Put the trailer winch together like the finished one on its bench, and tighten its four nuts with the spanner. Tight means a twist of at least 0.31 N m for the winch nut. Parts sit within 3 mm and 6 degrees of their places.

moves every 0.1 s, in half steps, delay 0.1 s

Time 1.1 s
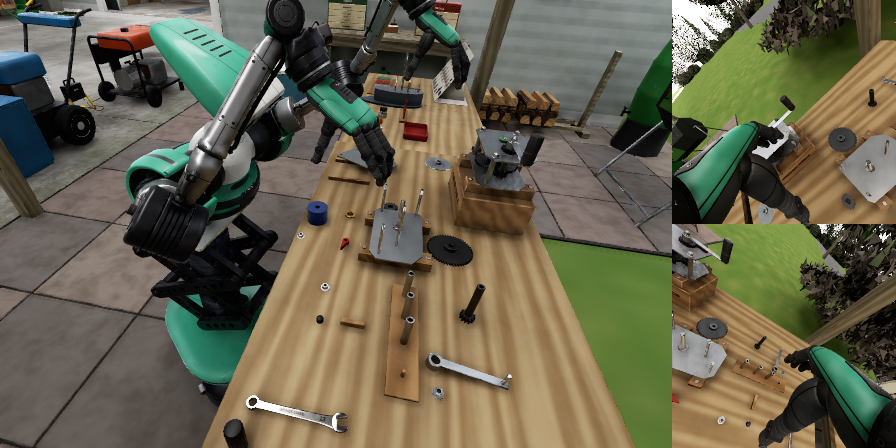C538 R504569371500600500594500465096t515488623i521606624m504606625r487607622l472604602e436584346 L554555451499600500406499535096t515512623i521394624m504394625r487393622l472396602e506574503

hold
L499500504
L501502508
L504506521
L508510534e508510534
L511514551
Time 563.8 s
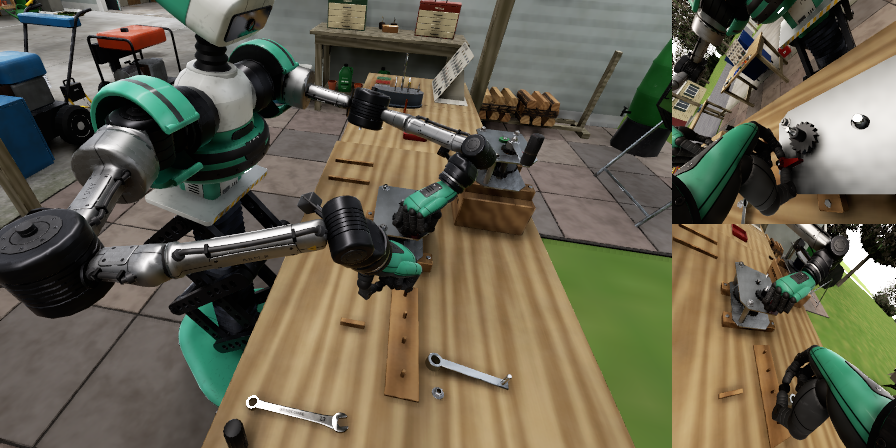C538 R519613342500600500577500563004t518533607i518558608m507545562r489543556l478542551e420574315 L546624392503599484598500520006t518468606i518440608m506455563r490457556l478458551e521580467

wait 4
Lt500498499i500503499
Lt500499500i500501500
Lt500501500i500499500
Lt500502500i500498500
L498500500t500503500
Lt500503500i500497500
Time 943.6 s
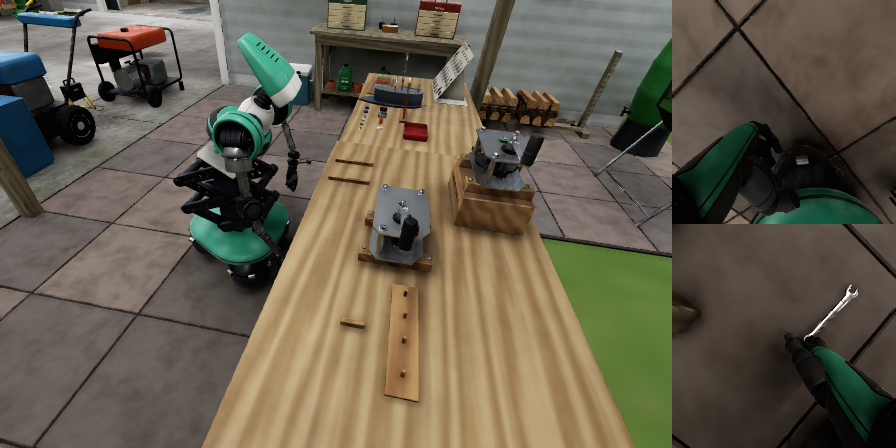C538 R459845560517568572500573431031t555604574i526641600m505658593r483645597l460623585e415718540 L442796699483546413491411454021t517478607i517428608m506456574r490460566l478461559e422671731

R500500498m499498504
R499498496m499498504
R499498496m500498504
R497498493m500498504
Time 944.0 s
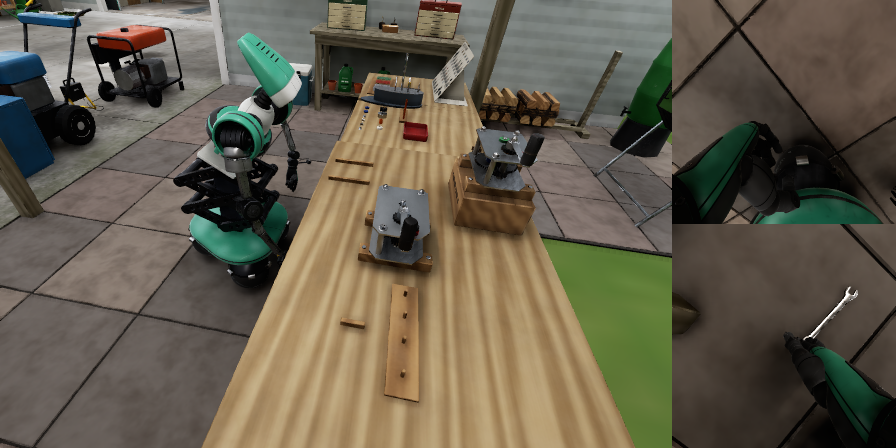C538 R459845559517568572500573431030t555604574i526641600m504656597r483645597l460623585e415718540 L442796699483546413491411454021t517478607i517428608m506456574r490460566l478461559e422671731

R499498496m500498503
R499498496m500498503
hold
hold
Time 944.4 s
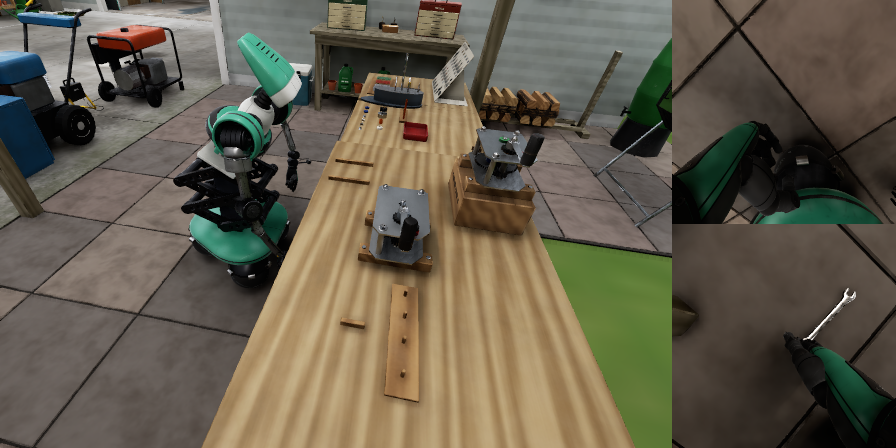C538 R459845558517568572500573431029t555604574i526641600m505654601r483645597l460623585e414718539 L442796699483546413491411454021t517478607i517428608m506456574r490460566l478461559e422671731

Rm500499502
hold
hold
Ri500500499m499499501
Rm499500500
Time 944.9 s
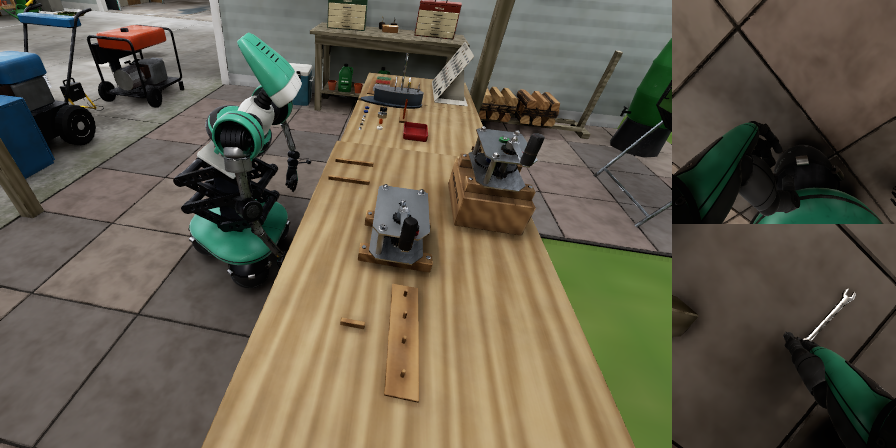C538 R459845558517568571500572431029t555604574i526641600m505654602r483645597l460623585e414718539 L442796699483546413491411454021t517478607i517428608m506456574r490460566l478461559e422671731

R500500500i500500499m499499500
Ri501504495m499499501
Rm499499501
R500500502
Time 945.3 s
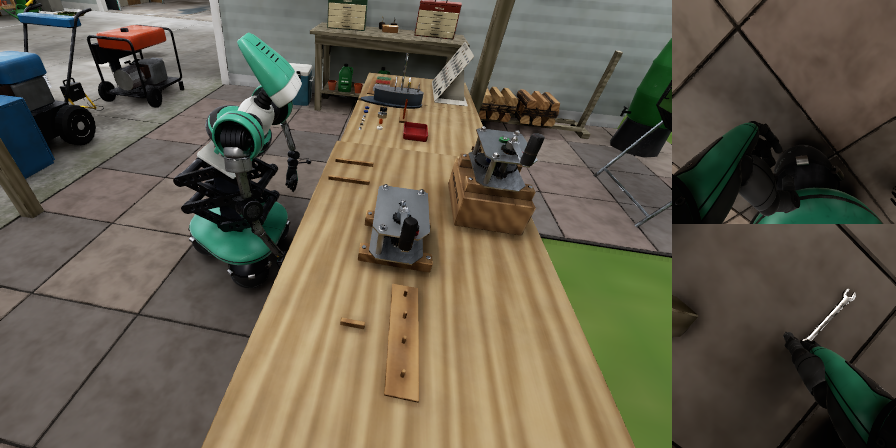C538 R459845558517568571500572431027t555604574i526639603m504653602r483645597l460623585e415718539 L442796699483546413491411454021t517478607i517428608m506456574r490460566l478461559e422671731

hold
R500500502i500503496
hold
hold
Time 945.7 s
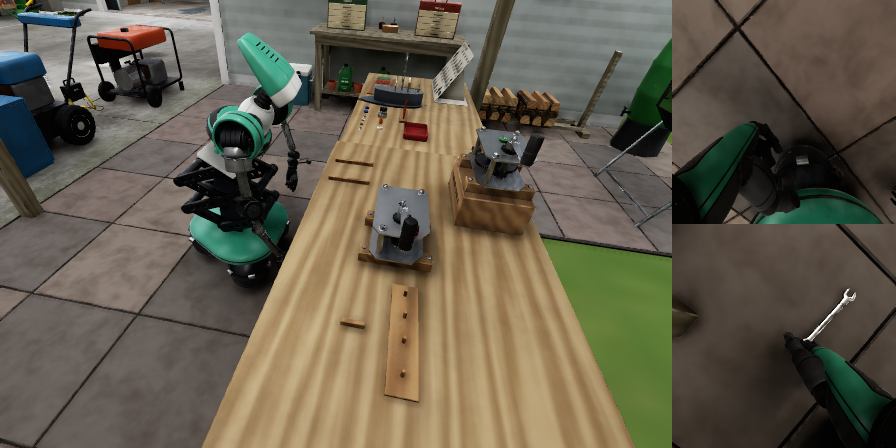C538 R459845558517568571500572431028t555604574i527640601m504653602r483645597l460623585e415718540 L442796699483546413491411454021t517478607i517428608m506456574r490460566l478461559e422671731

R500500500
hold
hold
R498500502
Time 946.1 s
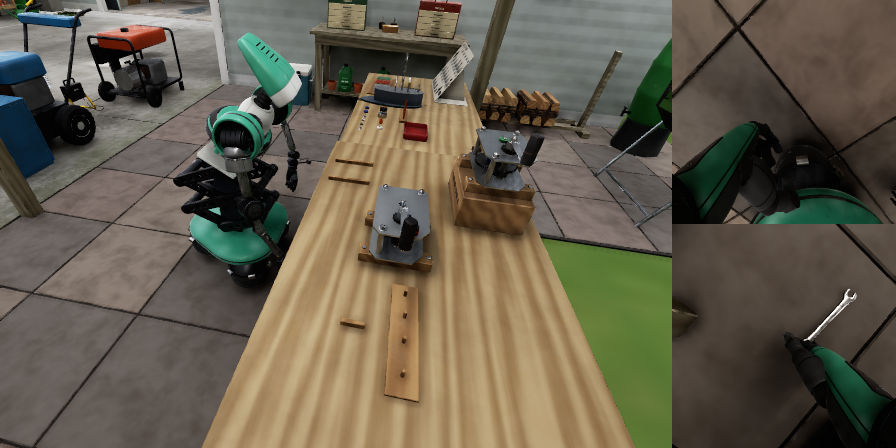C538 R459846558517568571500572431028t555604574i526640601m504653602r483645597l460623585e416718540 L442796699483546413491411454021t517478607i517428608m506456574r490460566l478461559e422671731

Rm501500500
R500500500500500500500
R498498502504500501500
Rm502502498
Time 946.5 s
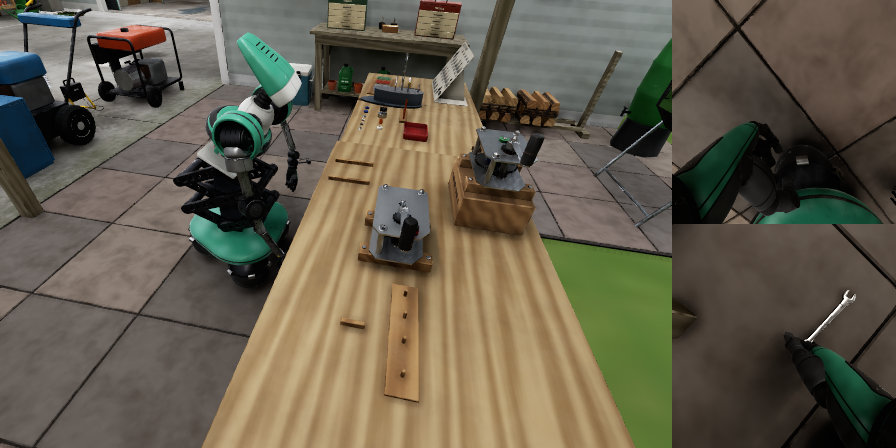C538 R459846557517570569500570429027t555604574i526640601m503651604r483645597l460623585e417718541 L442796699483546413491411454021t517478607i517428608m506456574r490460566l478461559e421671731

R495496503m503503497
R495496503507498497500m503503496
Rm503504496
R495494505511498498500m503505495
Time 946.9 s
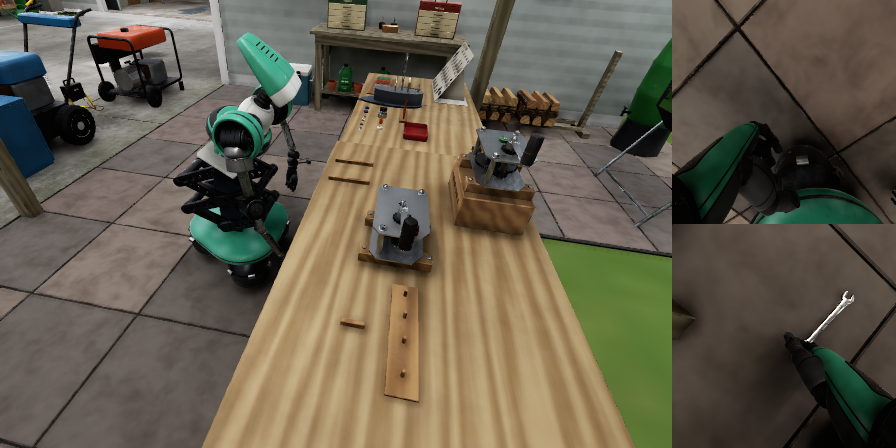C538 R460846557517571568499569428026t555604574i526640601m503650605r483645597l460623585e418718542 L442796699483546413491411454021t517478607i517428608m506456574r490460566l478461559e422671731

R495488503m504505494
R494482501m505507491
R496474501m503505494
R497468504
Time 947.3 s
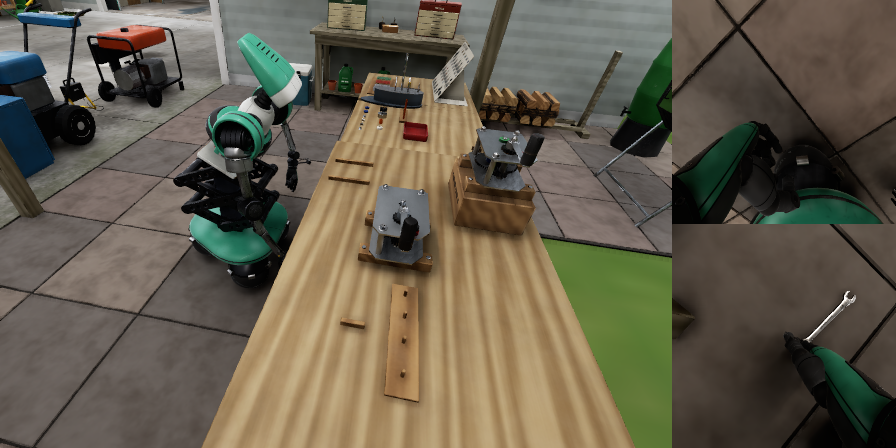C538 R459846557516570570499571430028t555604574i526640601m506654602r483645597l460623585e415718540 L442796699483546413492411454021t517478607i517428608m506456574r490460566l478461559e422671731

R500460502511500496500m500502497
R500452502517500495500m499502497
R502438500528500493500m499501499
R504424503538498491500m498499501
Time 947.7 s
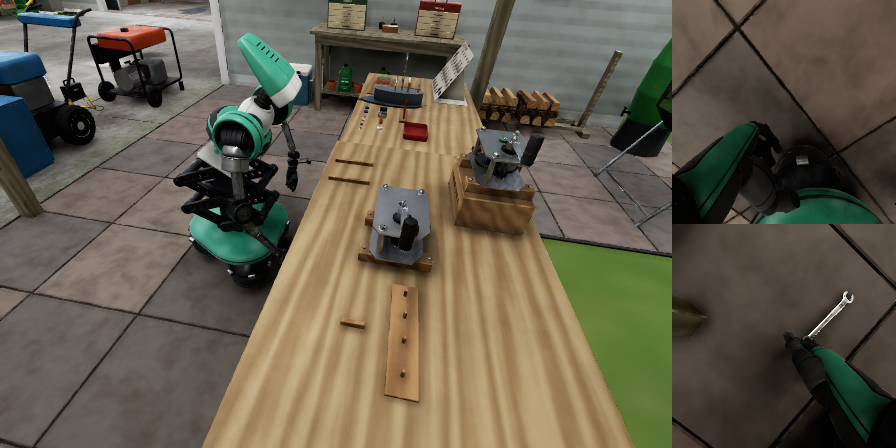C538 R459838558518564575501576435030t555604574i526640601m507658597r483645597l460623585e406716531 L442796699483546413491411454021t517478607i517428608m506456574r490460566l478461559e422671731

R505412507549498489500
R508408514555500488500m499498502
R511410518561500487500m499496503
R512416521564500485500m499496503
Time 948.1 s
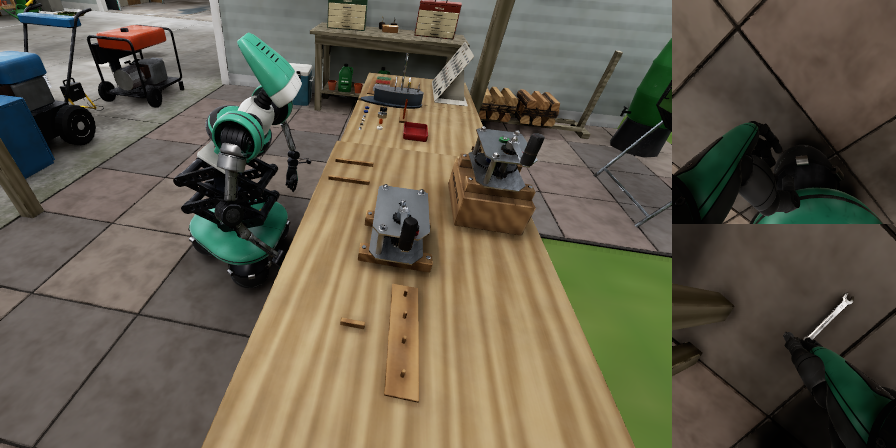C538 R460820560521537590506592461030t555604574i526641601m505657598r483645597l460623585e398711520 L442796699483546413491411454021t517478607i517428608m506456574r490460566l478461559e422671731

R513430529564500483500
R512444533564500485500m500501499
R514460537559500487500
R514472537553500487500m501497504
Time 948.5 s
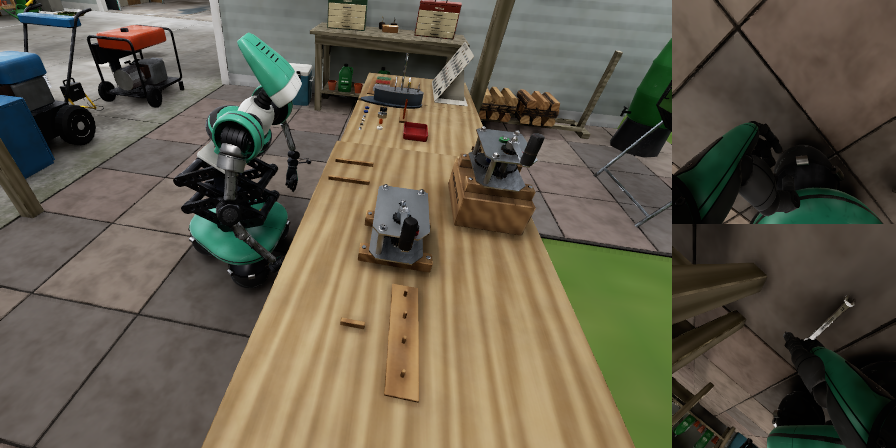C538 R463803566522493597516599503028t555604574i526641601m504654599r483645597l460623585e399713525 L442796699483546413491411454021t517478607i517428608m506456574r490460566l478461559e422671731

R509456526551500487500m501496506
R506426509551500487500
R503408494551500487500
R504404491553500489500m500498503
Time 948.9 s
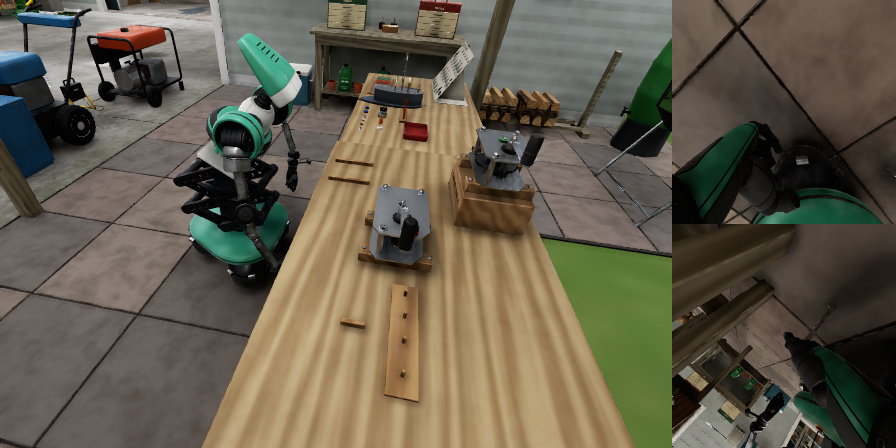C538 R465789570520452586526587542027t555604574i526641601m505652603r483645597l460623585e412717533 L442796699483546413491411454021t517478607i517428608m506456574r490460566l478461559e422671731

R502408488553498489500m500501499
R500412488551498489500m500502498
R501422486545500490500
R499434484538500491500
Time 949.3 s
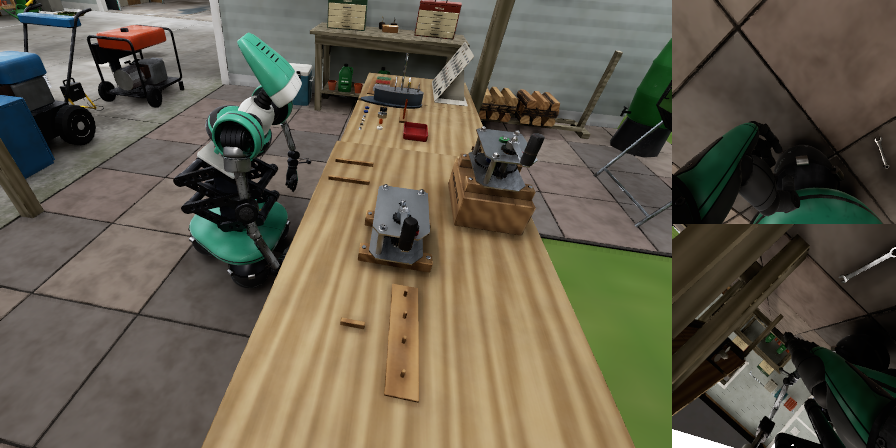C538 R465772567516427566531567567027t555604574i526641601m505652603r483645597l460623585e413717535 L442796699483546413491411454021t517478607i517428608m506456574r490460566l478461559e422671731

R497448485532498494500m500500499
R498462489525498495500
R499476494517498497500
R501486496509500498500
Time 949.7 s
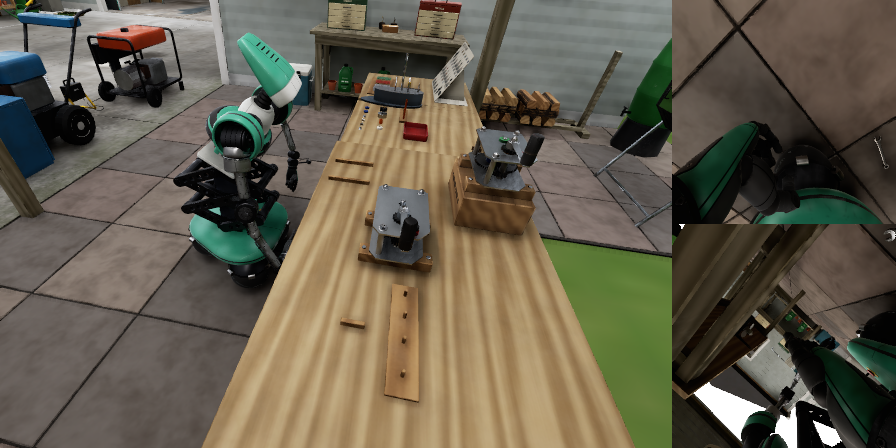C538 R465760563511413547534548581028t555604574i526641601m505653602r483645597l460623585e413717536 L442796699483546413491411454021t517478607i517428608m506456574r490460566l478461559e422671731

R500494498504500499500
hold
hold
hold
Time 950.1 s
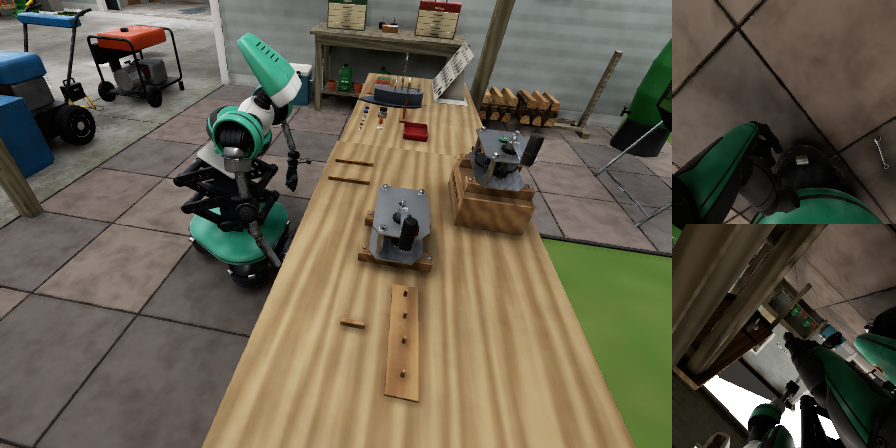C538 R465758562510410543535544583028t555604574i526641601m505653602r483645597l460623585e414717537 L442796699483546413491411454021t517478607i517428608m506456574r490460566l478461559e422671731

R500506502489500502500e481498484
R499512504481500505500
R497516504477500506500
R499518504475500505500
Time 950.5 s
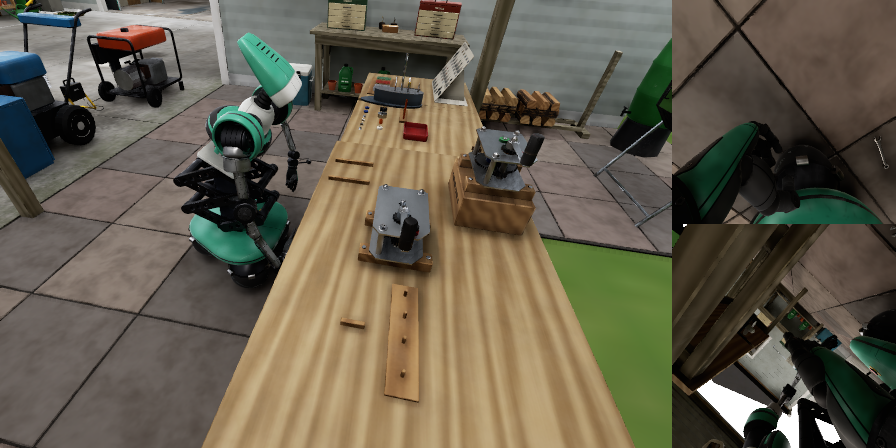C538 R465760563511414549534550580028t555604574i526641600m505653602r483645597l460623585e411717534 L442796699483546413491411454021t517478607i517428608m506456574r490460566l478461559e422671731

R499518504474500507500
R499516504474500507500
R497514504475500505500
R498516502475500505500
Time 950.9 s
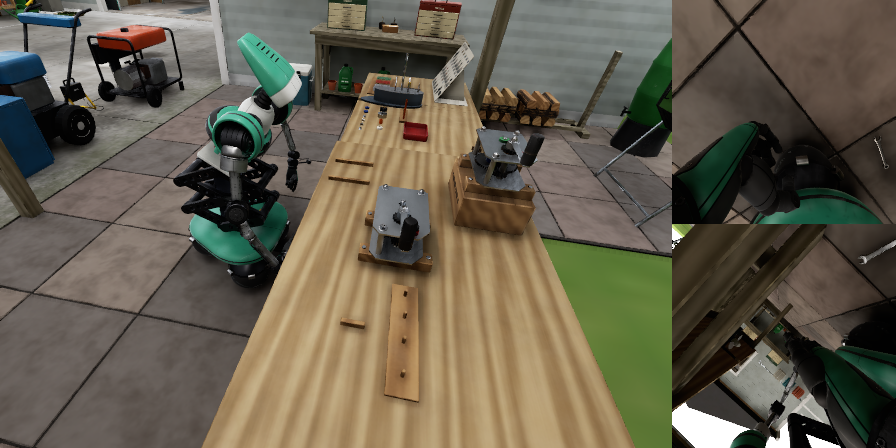C538 R465764565515426565531566568028t555604574i526641600m505653602r483645597l460623585e401715529 L442796699483546413491411454021t517478607i517428608m506456574r490460566l478461559e422671731

R499516504475500505500
R501514504477500506500
R500508502485500503500
hold
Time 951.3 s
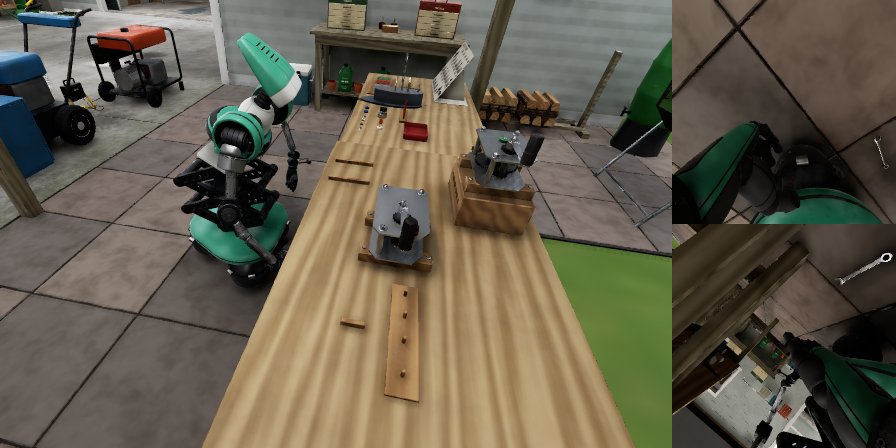C538 R465767566517437576529577557028t555604574i526641600m505653602r483645597l460623585e396714527 L442796699483546413491411454021t517478607i517428608m506456574r490460566l478461559e422671731

hold
hold
R498510500491500502500
R498520498481500505500
R497524495477500506500
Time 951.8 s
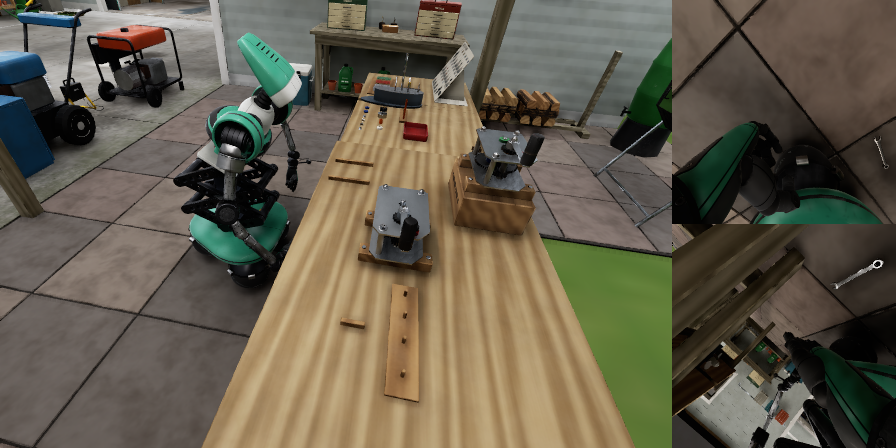C538 R465769566518441578528580554028t555604574i526641600m505653602r483645597l460623585e395713526 L442796699483546413492411454021t517478607i517428608m506456574r490460566l478461559e422671731

R497524493475502505500
R497524495477502506500
R499524496477500506500
R498522498477500506500
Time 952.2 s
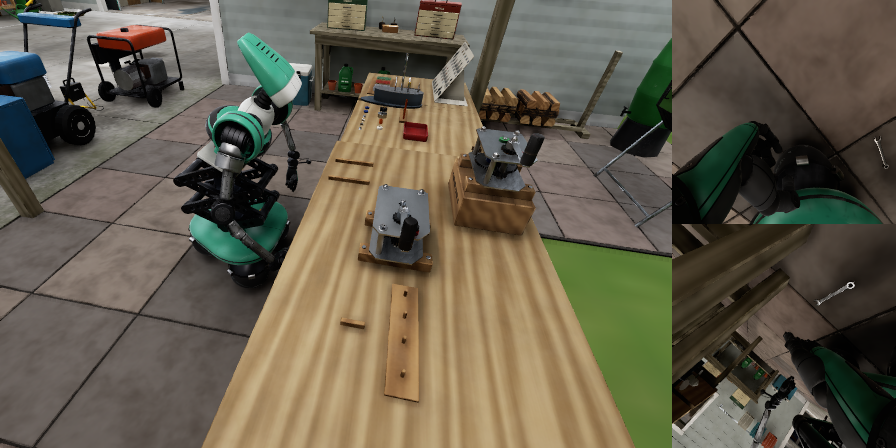C538 R465775565521457588525589538028t555604574i526641600m505653602r483645597l460623585e391711523 L442796699483546413491411454021t517478607i517428608m506456574r490460566l478461559e422671731

R497524495475500505500
R497524495475500505500
R498522498479500504500e493488482
R500512500487500504500
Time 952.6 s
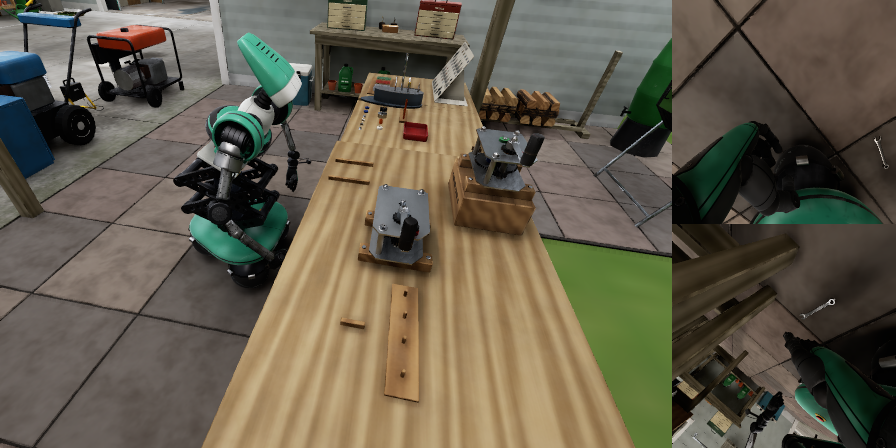C538 R464780565522472594521595523028t555604574i526641600m505653602r483645597l460623585e389709521 L442796699483546413491411454021t517478607i517428608m506456574r490460566l478461559e422671731

R500504500494500501500
hold
hold
R499510496491500502500
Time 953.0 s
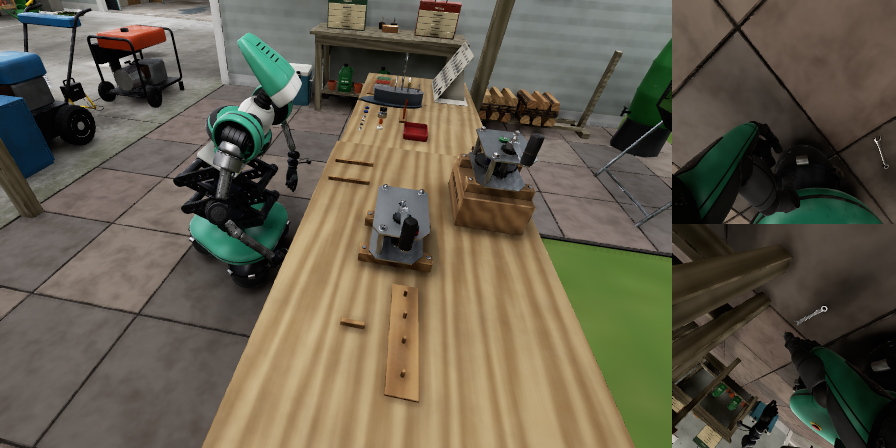C538 R464782565522478595520596517028t555604574i527641600m505653602r483645597l460623585e389708519 L442796699483546413491411454021t517478607i517428608m506456574r490460566l478461559e422671731

R498522489481500505500
R496528487477500506500i500500499
R496528487477500506500
R496528487477500506500i500500499
